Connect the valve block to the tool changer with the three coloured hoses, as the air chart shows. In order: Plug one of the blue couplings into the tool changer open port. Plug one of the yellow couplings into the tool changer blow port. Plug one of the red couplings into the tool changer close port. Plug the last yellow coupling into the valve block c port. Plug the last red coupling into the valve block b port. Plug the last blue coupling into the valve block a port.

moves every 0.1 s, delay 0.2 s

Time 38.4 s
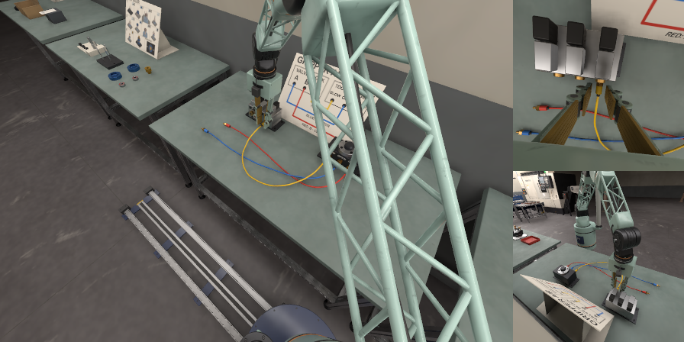C555 R511665443500600501577501436034e528512347

R500490500
R499482500500498500500
R496478501499496500500
R491482502499490500500
R484493503500483499500
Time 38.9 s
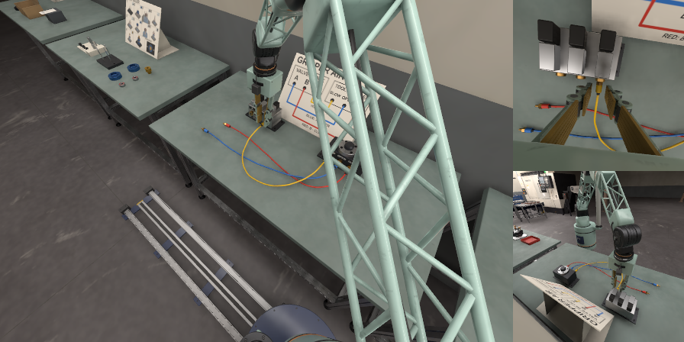C555 R511661443500600501577501436034e528510346

R477503504500475499500
R471507505500469500500
R469508507500465500500
R468509506500464500500
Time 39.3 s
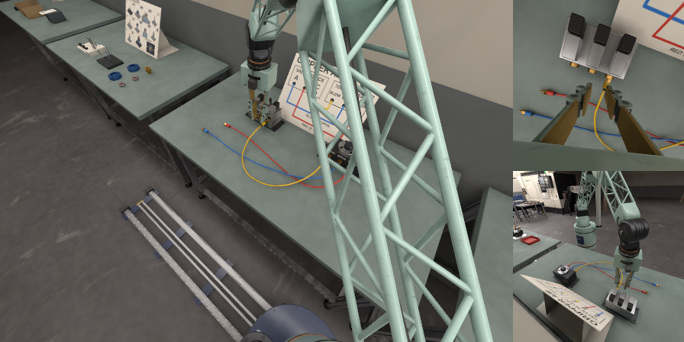C555 R505657444500600500590500456034e525510345

R468509506500465500500
R468508506501465501500
R467509506501464501500
R467509506500464501500
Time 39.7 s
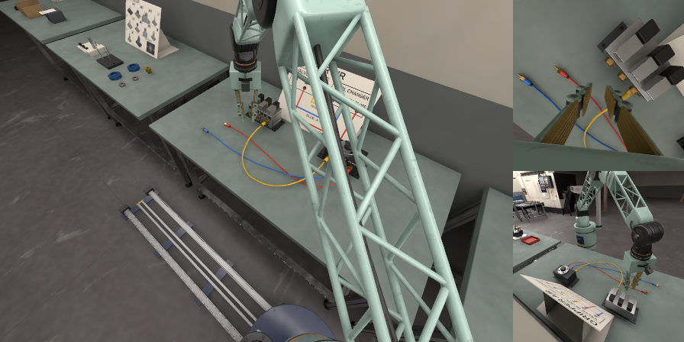C555 R492661446501600499600499507034e517517347

R468508505500466501500
R471508506501468501500
R474507505501472501500
R478506504501477501500
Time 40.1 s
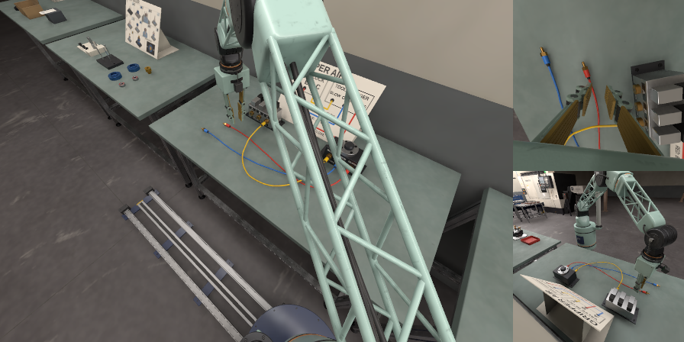C555 R478664448500600499583500556034e509525349

R485504503501483501500
R491502501501490501500
R495502501501495500500
R498501500500498500500
